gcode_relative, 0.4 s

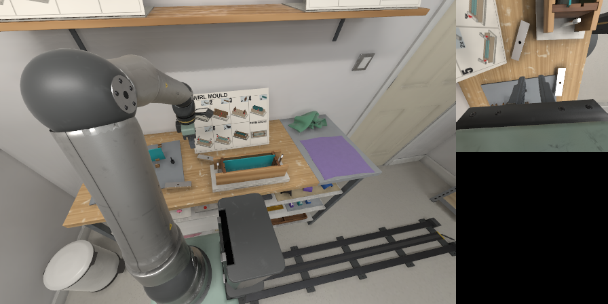R -16 -443 1033, 0 0 -100, -4 100 0, 24. Base. Head -100 48. Camera -81 72 1526, -12 -66 -74, -98 17 0

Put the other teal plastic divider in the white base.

G91 G1 X86.0 Y-25.2 Z0.4 A0.0 B0.3 C1.1 S26.6
